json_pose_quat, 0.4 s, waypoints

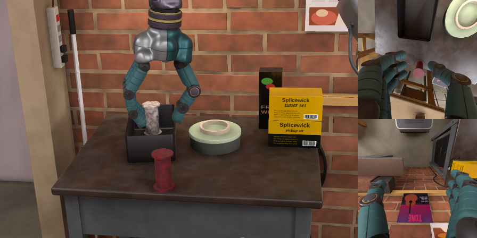R 714 47 1233, -1 0 -100, 0 100 0, 202, tips 0 -119 232, 37 116 235, 0 116 235, -37 116 235. L 482 717 1114, -1 11 -99, 28 -95 -11, 68, tips 0 49 232, 37 -47 234, 0 -47 235, -37 -47 234. Camera -938 386 1690, 91 18 -38, 17 -98 -4
{"right": {"position": [0.714, 0.047, 1.233], "rotation": [0.003, 0.000, -1.000, 0.001], "gripper": 0.202, "thumb": [0.000, -0.119, 0.232], "index": [0.037, 0.116, 0.235], "middle": [0.000, 0.116, 0.235], "ring": [-0.037, 0.116, 0.235]}, "left": {"position": [0.482, 0.717, 1.114], "rotation": [0.057, -0.988, -0.143, -0.001], "gripper": 0.068, "thumb": [0.000, 0.049, 0.232], "index": [0.037, -0.047, 0.234], "middle": [0.000, -0.047, 0.235], "ring": [-0.037, -0.047, 0.234]}}

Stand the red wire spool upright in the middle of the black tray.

{"right": {"position": [0.714, 0.047, 1.234], "rotation": [0.000, 0.000, -1.000, 0.001]}, "left": {"position": [0.391, 0.688, 1.092], "rotation": [0.052, -0.984, -0.172, 0.012], "thumb": [0.000, 0.050, 0.232], "middle": [0.000, -0.047, 0.234]}}
